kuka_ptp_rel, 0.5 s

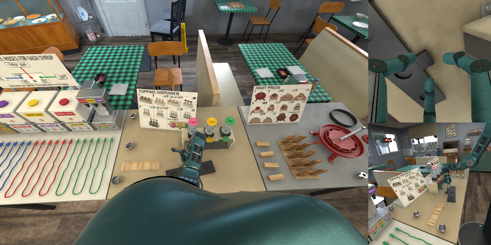R joints 39 16 67 22 -110 34, 375 -191 53, 9 -6 -99, 30 -95 9, 51, tips 0 -34 152, 29 17 152, -29 17 152. Torso joints 839. Base. Head -25 55. Camera 95 -31 923, 52 -24 -82, -42 -91 0

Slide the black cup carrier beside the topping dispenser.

PTP_REL {A1 -0.05, A2 5.49, A3 -13.46, A4 -0.66, A5 3.78, A6 -1.51}
GRIP(50.9)
